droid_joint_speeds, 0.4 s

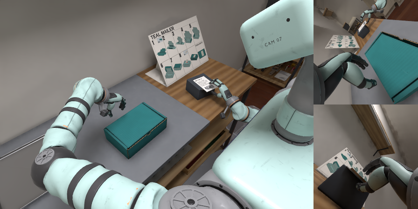R joints -21 37 -3 105 -104 -39 158, 405 -441 931, 91 -20 -37, 36 -8 93, 36, tips 13 15 104, 18 64 105, 4 64 105. L joints 75 38 -66 74 117 -65 -29, 559 42 988, 13 1 -99, -6 100 0, 44, tips 13 -12 105, 17 -68 106, 4 -68 105. Torso joints 305. Base. Camera 23 332 1575, 52 -51 -68, -70 -71 0

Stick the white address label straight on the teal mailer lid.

[0.00, 0.00, -0.02, -0.02, -0.01, -0.02, 0.02, 0.68, 0.000, 0.013, 0.000, 0.000, -0.015, 0.000, 0.000, -0.013, -0.001, 0.00, 0.00, 0.00, 0.00, 0.00, 0.00, 0.00, 0.45, 0.000, 0.000, 0.000, 0.000, 0.000, 0.000, 0.000, 0.000, 0.000, 0.000, 0.000, 0.000, 0.000]
